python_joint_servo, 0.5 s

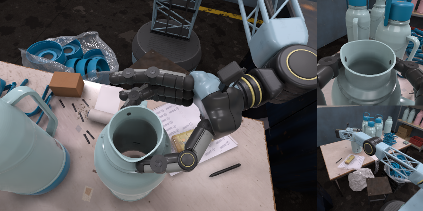R joints -14 79 4 24 95 -73 10, 1124 13 968, 50 -84 -22, -86 -51 1, 75, tips 0 -54 176, 30 95 176, 0 45 175, -30 94 177. Torso joints 405. Camera 1231 33 1237, -52 0 -85, -19 97 12
arm.servo_j([-0.243, 1.387, 0.076, 0.417, 1.661, -1.268, 0.171])
arm.gripper.move(0.075)
arm.move_thumb(0.000, -0.054, 0.176)
arm.move_index(0.030, 0.095, 0.176)
arm.move_middle(0.000, 0.045, 0.175)
arm.move_ring(-0.030, 0.094, 0.177)
torso.move(0.405)

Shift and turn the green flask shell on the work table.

arm.servo_j([-0.290, 1.364, -0.153, 0.467, 1.872, -1.204, 0.185])
arm.gripper.move(0.060)
arm.move_thumb(0.000, -0.045, 0.175)
arm.move_index(0.030, 0.094, 0.176)
arm.move_middle(0.000, 0.031, 0.173)
torso.move(0.406)
